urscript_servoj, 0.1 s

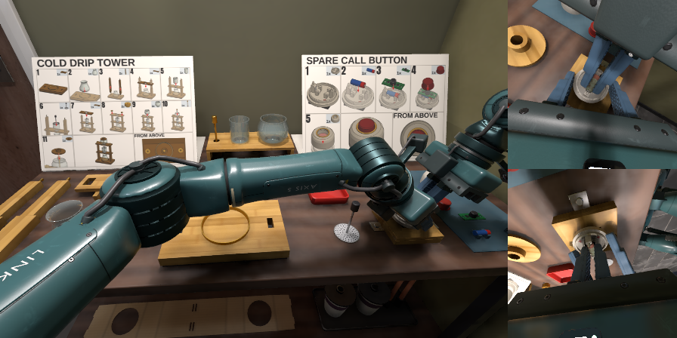R joints -43 115 38 97 -49 72 -74, 438 -325 50, -1 42 -91, -100 -1 1, 9. L joints 86 -18 -86 66 -109 50 -161, 437 -322 39, 24 -67 -71, -94 -34 0, 58. Torso joints 158. Base. Camera 118 -4 365, 83 -4 -56, -4 -100 0
servoj([-0.7528, 2.0017, 0.6629, 1.6997, -0.8578, 1.2646, -1.2896]) # right
rq_move(234) # right
servoj([1.4976, -0.3176, -1.5068, 1.1596, -1.9021, 0.8644, -2.8069]) # left
rq_move(121) # left
set_torso([0.158])
set_base([0.000, 0.000, 0.0000])

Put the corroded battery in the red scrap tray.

servoj([-0.7430, 2.0013, 0.6673, 1.6963, -0.8497, 1.2767, -1.2888]) # right
rq_move(245) # right
servoj([1.4952, -0.3201, -1.5102, 1.1543, -1.9048, 0.8637, -2.8059]) # left
rq_move(140) # left
